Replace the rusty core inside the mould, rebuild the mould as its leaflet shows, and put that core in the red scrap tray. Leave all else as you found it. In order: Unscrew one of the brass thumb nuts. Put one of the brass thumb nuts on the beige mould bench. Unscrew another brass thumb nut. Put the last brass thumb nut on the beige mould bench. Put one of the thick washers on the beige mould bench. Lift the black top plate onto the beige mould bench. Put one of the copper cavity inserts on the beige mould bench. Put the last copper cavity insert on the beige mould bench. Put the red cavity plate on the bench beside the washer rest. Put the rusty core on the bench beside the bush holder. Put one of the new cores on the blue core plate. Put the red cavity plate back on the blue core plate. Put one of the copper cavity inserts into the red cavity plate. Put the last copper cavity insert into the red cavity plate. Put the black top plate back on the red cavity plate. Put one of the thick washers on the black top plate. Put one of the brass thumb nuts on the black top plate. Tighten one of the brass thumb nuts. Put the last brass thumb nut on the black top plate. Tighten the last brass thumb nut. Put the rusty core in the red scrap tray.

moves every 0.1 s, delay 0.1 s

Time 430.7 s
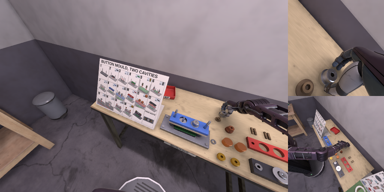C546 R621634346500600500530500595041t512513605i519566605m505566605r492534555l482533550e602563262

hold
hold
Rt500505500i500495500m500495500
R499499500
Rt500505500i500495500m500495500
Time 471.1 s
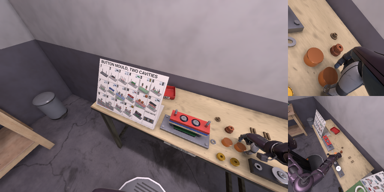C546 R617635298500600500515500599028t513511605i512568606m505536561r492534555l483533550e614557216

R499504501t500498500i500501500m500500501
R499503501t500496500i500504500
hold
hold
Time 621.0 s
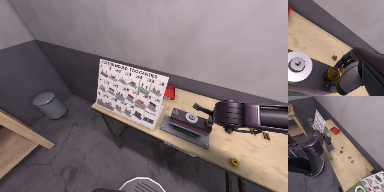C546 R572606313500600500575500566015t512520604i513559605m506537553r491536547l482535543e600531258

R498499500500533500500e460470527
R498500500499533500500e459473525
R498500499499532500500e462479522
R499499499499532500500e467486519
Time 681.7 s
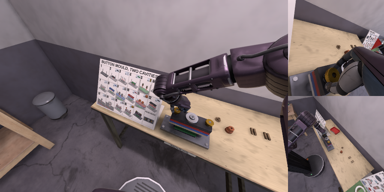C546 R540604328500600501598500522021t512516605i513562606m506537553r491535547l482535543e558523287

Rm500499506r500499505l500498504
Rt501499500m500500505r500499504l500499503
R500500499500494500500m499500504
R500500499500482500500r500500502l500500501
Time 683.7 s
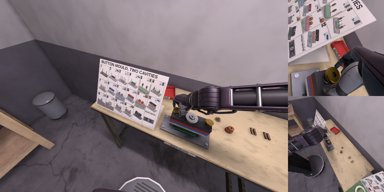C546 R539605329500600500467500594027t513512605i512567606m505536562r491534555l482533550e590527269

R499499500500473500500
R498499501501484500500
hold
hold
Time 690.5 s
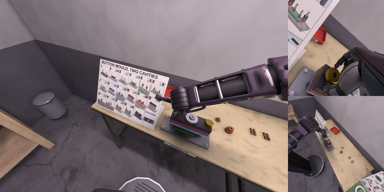C546 R539605329500600500552499586028t512512604i513567605m506537562r492533555l482533550e573522280

R499499499500466500500
R499499500500467500500
R499500500500467500500e524507484
R499500500500467500500e523510485
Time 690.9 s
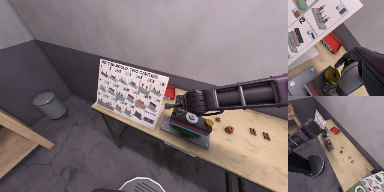C546 R539605329501600500510500599028t512512604i513567605m506537563r492533555l482533550e583524274

R499500500500466500500e521511485
R499500500500466500500e519512487
R499500500500467500500e517514490
R499500500500467500500e512510493
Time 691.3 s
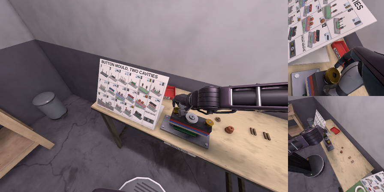C546 R538605329500600500466500594028t512512604i513567605m506537563r492533555l482533550e590527269

R499500500500473500500
R499499501501484500500
hold
R499499499500499500500
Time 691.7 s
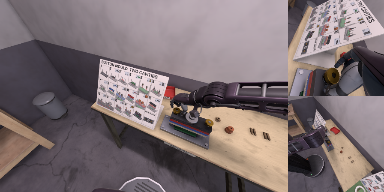C546 R538605330500600501440499580028t512512604i513567605m506537563r492533555l482533550e593530267

Rt500505500i500495500
hold
Rt500505500i500495500
Rt500504500i500496500
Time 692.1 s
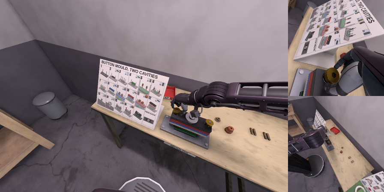C546 R538605329500600501440499580022t512516605i513563605m506537563r492533555l482533550e593530267

Rt500504500i500496500
Rt500504500i500496500
Rt500499500i500496500
Rt500505499m500500499l500500499
Rt501511498i501491498m500500497r500501498l500500498
Rt502516496i502487496r500500497l501500498
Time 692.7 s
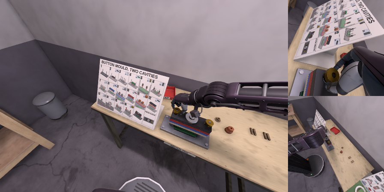C546 R538605329500600501440499580017t512518605i513559605m506537562r492533555l482533550e593530267

Rt501515496m500500497l501500498
R498500500t501516496i502485496m500500497r500500498l501500498
Rr500500498l500500498
Rm500500497r500500498l500500498
hold
R499500500500502500500i502486496m500500497r500500498l500501498
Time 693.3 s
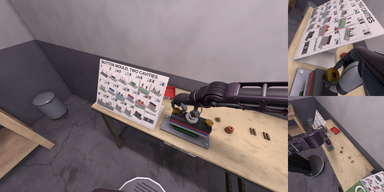C546 R538605329500600501440499580015t513520604i513558605m506537557r492533551l482533546e593530267

R499500499500510500500
R499500499500520500500
R498500499500526500500m500501499r500501499l500501499
R499500499500528500500
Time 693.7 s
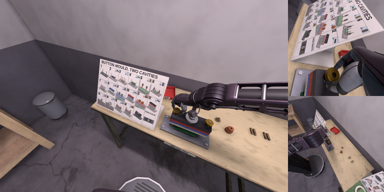C546 R538605329500600500450500586015t511520604i513558605m506537554r492533549l482534544e593529267

R499500500500528500500
R498500500500528500500
R498499499500527500500t504515496r499501499l500500499
R498500499500527500500
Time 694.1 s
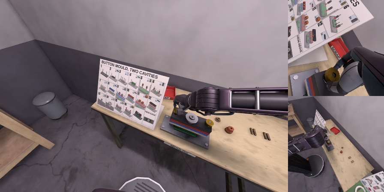C546 R539605329500600500484500599015t511520604i513558605m506538553r492534548l482535544e593533269

R498500499500527500500e486499514
R498500499500528500500
R498500499500528500500e480494516
R498500499500528500500e474486516
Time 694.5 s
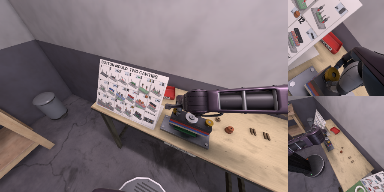C546 R539605329500600501520499598015t512520604i513558605m506538553r491535547l482535543e588533274

R498500499500527499500e468479515
R498499499500527499500e467480514
R498499499500528500500e466482513
R498499499499528500500e469486512
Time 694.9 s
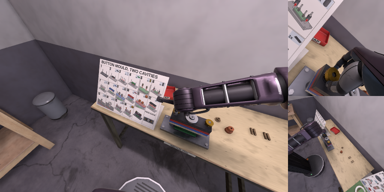C546 R539605329500600501553499585015t512520604i513559605m506538553r491535547l482535543e578527280

R498500499499528500500e467486510
R498500500499527500500e465485509
R498499500500527500500e466487507
R498499500500527500500
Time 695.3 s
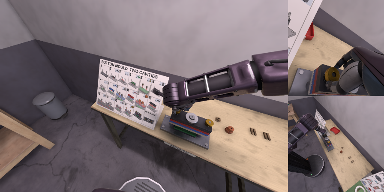C546 R540605328500600500580500560015t512521604i513559605m506538553r491535547l482535543e566522284

R498500500500528500500e487508509
R498500500500526500500
R498500499500518500500
hold
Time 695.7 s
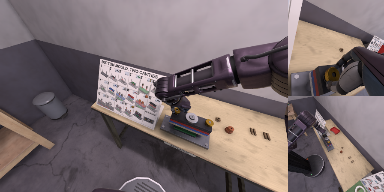C546 R539605328500600501596500528015t512521604i513559605m506538553r491535547l482535543e559522287

Re497498500
hold
hold
Rt504514497r500501499
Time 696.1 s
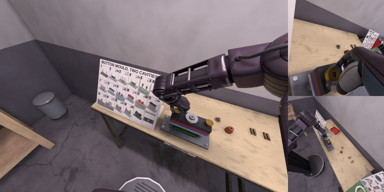C546 R539605328500600501598500521015t512521604i513559605m506538553r491535547l482535543e557523287

hold
hold
Rt501507499i500492499
Rt499500500i500499500
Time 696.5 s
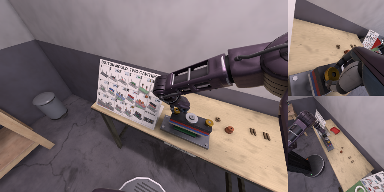C546 R539605328500600501598500521015t513521604i513559605m506538553r491536547l482535543e557523287

Rt499498500i500502500
Rt500496500i501503500
Rt500492500i500506500m500499502r500499502l500500501
Ri500506500m500500505r500499503l500499503
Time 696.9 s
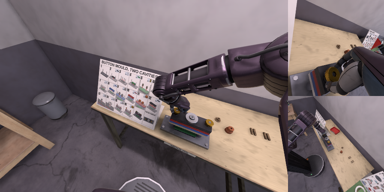C546 R539605328500600501598500521020t512518605i513563605m506538553r491536547l482535543e557523287

Rt500496500i500503500m500500505r500498506l501498504
Rm500500505r500500504l501499504
R500499500500493500500m500499504r500500502
R500500500500482500500r500500502l500500502
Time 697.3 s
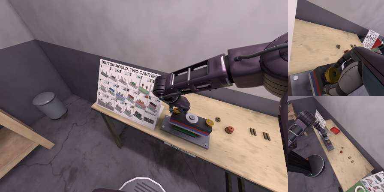C546 R539605328500600501598500522027t512512605i513567605m506537560r491534552l482533547e557523287

R500499500500472500500m499500502
R500499499500468500500r500500502l500500501e514490489
R499499499500466500500m500500501r500500502l500500501
R499500499500466500500l500500501e524499488
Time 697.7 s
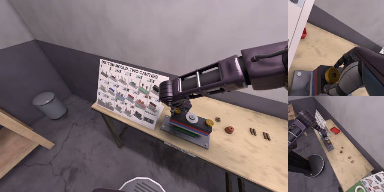C546 R540605328500600500584500555027t512512605i513567605m505537562r491534554l482533549e562520285

R499500500500466500500e534508488
R500500500500466500500e540516488
R500499500501467500500
R500500499501467500500
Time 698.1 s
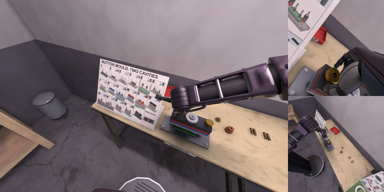C546 R539605329500600500551500586027t512512605i513567605m505536562r491534555l482533550e573522280

R498500499500467500500
R498500499500467500500
R499499500500467500500e524507483
R500499500500467500500e524510483
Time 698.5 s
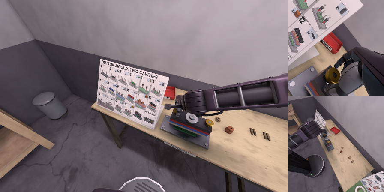C546 R539605329500600501510499600027t512512605i513567605m505536562r491534555l482533550e582524274

R500499500500467500500e521511485
R499499500500467500500e519512488
R498500500500466500500e516514490
R498501500499466500500e511510494
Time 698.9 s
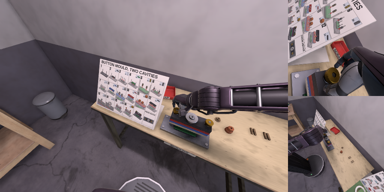C546 R538605329500600500466500594027t512512605i513567605m505536562r491534555l482533550e590528269

R499500500500473500500
R499499501501485500500
hold
hold
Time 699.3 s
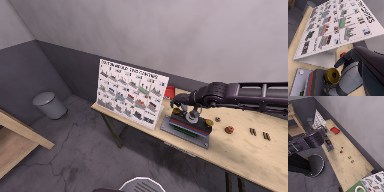C546 R538605329500600501440499580027t512512605i513567605m505536562r491534555l482533550e593530267

Rt500505500i499495500
hold
Rt500505500i500495500
Rt500504500i500494500
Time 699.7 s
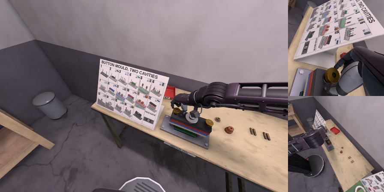C546 R538605329500600501440499580021t512516605i512563606m505536562r491534555l482533550e593530267

Rt500504500i500494500
Rt500504500i500494500
Ri501496499
Rt501509498i502490497m500500498r500500498l500500499
Rt501515496i502485495m500500497l501500498
Rr500500498
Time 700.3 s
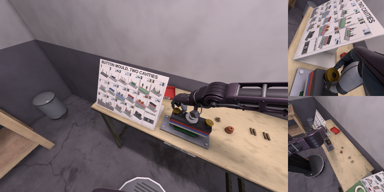C546 R538605329500600501440499580016t513519605i513558605m505537561r491534554l482533549e593530267

Rt501516496i502484496m500500497r500500498l501500498
Rr500500498l500500498
Rm500500497r500500498l500500498
Rr500500498l500500498
hold
R498500499500502500500m500500498r500500498l500501498
R498500499500510500500
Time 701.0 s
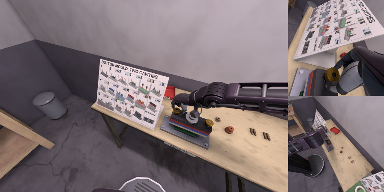C546 R538605329500600501440499580015t512519604i513558606m506537556r492534550l482533545e593530267

R499500498499519500500t502516496m500500498r500501498
R499500499500526500500
R499500499500528500500
R499500499501528500500t504515496m500501499r500501499l500501499
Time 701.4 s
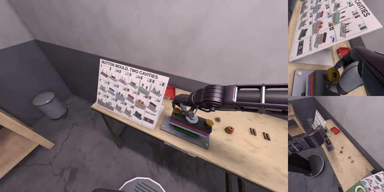C546 R539605329500600500457500590015t511520604i513558606m506537554r492535548l482534544e593531267

R499500499500527500500e494504509
R498500499500527500500
R498500499500528500500
R498500499500528500500
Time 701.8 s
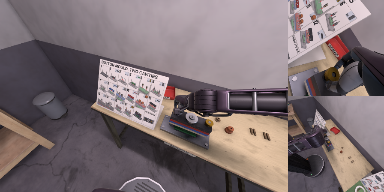C546 R539605329500600501492499600015t513520604i513558606m506538553r492535548l482535543e592533270

R498500499500527499500
R498500499500527499500e480494516
R498500499500528500500e473485516
R498500499500528500500e468479515
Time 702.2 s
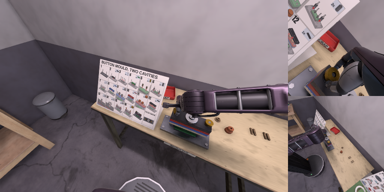C546 R539605329500600501529499596015t513520604i513558606m506538553r492536548l482535543e586533276

R498500499499527500500e468481514
R498500499499527500500e467483513
R498500499500527500500e469486512
R498500499500528500500e467486511
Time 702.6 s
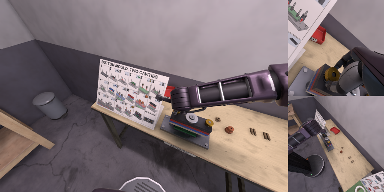C546 R540605329500600501561500579015t513520604i513558606m506538553r492536548l482535543e575526281

R498500499500528500500e465486509
R498500499499527500500e466488508
R498500499500527500500
R498500500500528500500e486508509
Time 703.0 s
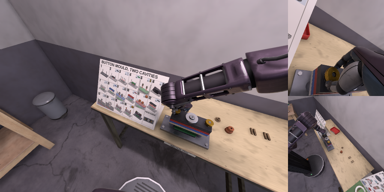C546 R540605328500600501585499552015t513520604i513558606m506538553r492536547l482535543e563521284

R498500500500526500500
R498500499499517500500e491505505
hold
R498500499500502500500
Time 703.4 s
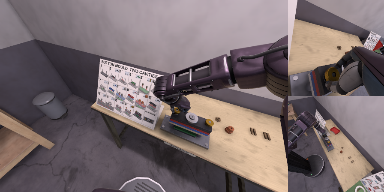C546 R540605328501600501597499523015t513520604i513558606m506538553r492536547l482535543e558523287

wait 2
Rt501511498i501487497
Rt500504499i500496499
Rt500499500i500501500
Rt500497500i500503500
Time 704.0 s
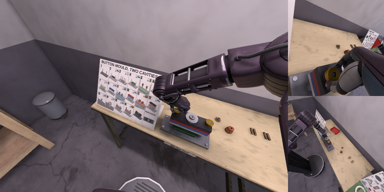C546 R540605328501600501598499521016t513520604i513560606m506538553r492536547l482535543e557522287

Rt500495500i500504500
Rt500492500i501507499m500499504r500500501l500499503
R499499500t500495500i500506499m500500505r500499505
Ri500503500m500500505r500500504l500498505
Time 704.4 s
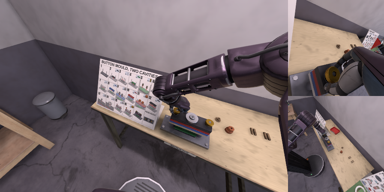C546 R539605328500600501598499521025t513513604i513566605m506537555r492535548l482534544e557523287

R499499500500498500500m500500505r500499502l500500503
R499500500500487500500i500499500r500500502l500500502e509500497
R499500500500476500500m500500503l500500501e511493493
R500500499500469500500r500500502l500500501
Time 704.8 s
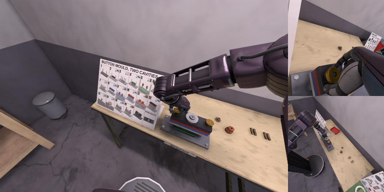C546 R539605328500600501595499531027t513512604i513567605m506537561r492535552l482534548e558522287

R500499499500467500500r500500502
R499499499500466500500r500499502l501499501
R499500500500466500500l501499501e528502489
R499500500500467500500e536511488
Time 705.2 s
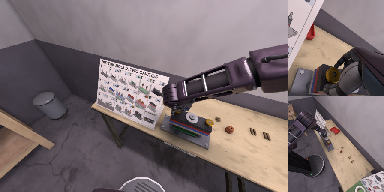C546 R539605328500600500573499568027t513512604i513567605m506537562r492534555l482533549e564520283

R500500500500467500500e539515486
R500499499500467500500
R500499499500466500500
R499499499500466500500
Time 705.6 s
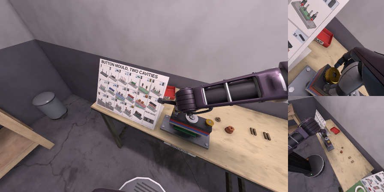C546 R539605329500600500537500593027t513512604i513567605m506537562r492534555l482533550e577523278

R499500500500467500500
R499500500500467500500e523509485
R499500500500467500500
R499500500500467500500e520512487
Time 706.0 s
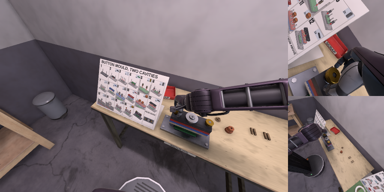C546 R539605329500600500493500600027t513512604i513567605m506537562r492534555l482533550e586525272

R499499500500467500500e518513489
R499500500500467500500e515514491
R499499500500468500500
R499500500501479500500
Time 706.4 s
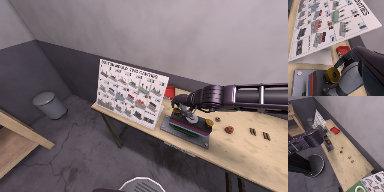C546 R538605329500600500451500587027t513512604i513567605m506537562r492534555l482533550e592529268

R498499501501490500500
hold
Rt500505500i500495500
hold
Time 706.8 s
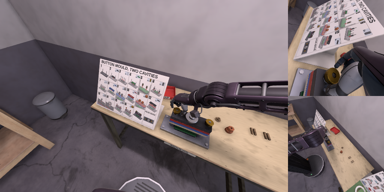C546 R538605329500600501440499580027t513512604i513567605m506537562r492534555l482533550e592529267

Rt500505500i500495500
Rt500504500i500495500
Rt500504500i500496500
Rt500499500i500496500
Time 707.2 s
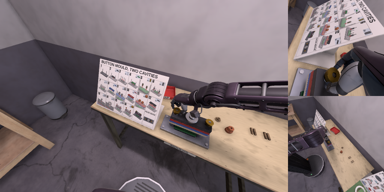C546 R538605329500600501440499580018t513518604i513560605m506537562r492534555l482533550e592529267

Rt500502500
Rt501508498i501492498m500500498r500500499l500500499
Rt501515497i502487497m500500497r500500497l500500498
R499499499t501515496i502487496
Rt501516496i501485496m500500497r500500498l501500498
Ri501485496r500500498l501501498
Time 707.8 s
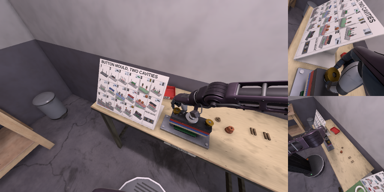C546 R538605329500600501440500580016t513520604i513558605m506537559r492534553l482533548e592529267

Rm500500497r500500498
Rr500500498l500500498
hold
Rt502515497m500500498r500500498l500500498
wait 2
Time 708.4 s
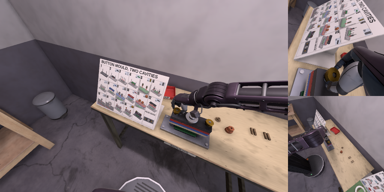C546 R538605329500600501440499580016t513520604i512558605m506537555r492534549l482533544e593529267

R499499500m500501498r500501499l500501499
hold
hold
R499500500500510500500r499501499l500501499e500499500
R500500499500520500500
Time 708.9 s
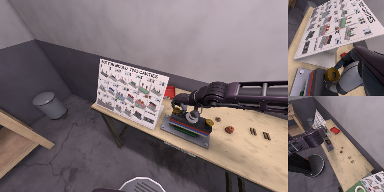C546 R538605329500600501440500580016t513520605i512558605m506538553r492535548l482534543e593529267

R499499499500527500500
R499499499500528500500
R499499500500528500500
R499499500501528500500
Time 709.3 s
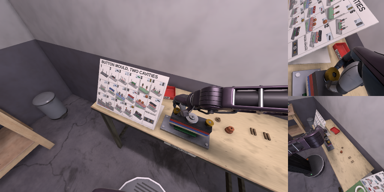C546 R539605329500600500470500595016t513520605i512559605m506538553r491535547l482535543e593531268

R499499500501528500500t500514496r500501499
R499499499500528500500
R499499499500528500500e486498514
R499500499500527500500
